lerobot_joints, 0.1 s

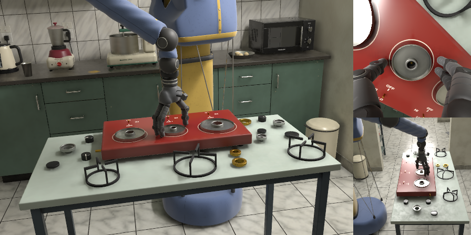R joints 95 59 -125 106 -60 -6 -156, 655 -446 83, 0 1 -100, 35 -94 -1, 124, tips 0 -74 176, 15 73 178, -15 73 178. Torso joints 872. Base. Camera 1953 -950 632, -87 35 -34, 39 92 -5
{"j1.pos": 94.9, "j2.pos": 58.7, "j3.pos": -124.9, "j4.pos": 106.2, "j5.pos": -59.5, "j6.pos": -5.6, "j7.pos": -155.5, "grip.pos": 82, "thumb_x.pos": 0.0, "thumb_y.pos": -74.5, "thumb_z.pos": 176.4, "index_x.pos": 15.2, "index_y.pos": 72.5, "index_z.pos": 178.5, "middle_x.pos": -15.2, "middle_y.pos": 72.5, "middle_z.pos": 178.3, "t1.pos": 871.9, "forward.pos": 0.0, "left.pos": 0.0, "turn_left.pos": 0.0}

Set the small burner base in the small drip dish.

{"j1.pos": 95.2, "j2.pos": 58.8, "j3.pos": -124.8, "j4.pos": 106.5, "j5.pos": -59.9, "j6.pos": -5.5, "j7.pos": -155.4, "grip.pos": 82, "thumb_x.pos": 0.0, "thumb_y.pos": -74.5, "thumb_z.pos": 176.3, "index_x.pos": 15.2, "index_y.pos": 73.5, "index_z.pos": 178.2, "middle_x.pos": -15.2, "middle_y.pos": 73.0, "middle_z.pos": 178.2, "t1.pos": 871.9, "forward.pos": 0.0, "left.pos": 0.0, "turn_left.pos": 0.0}
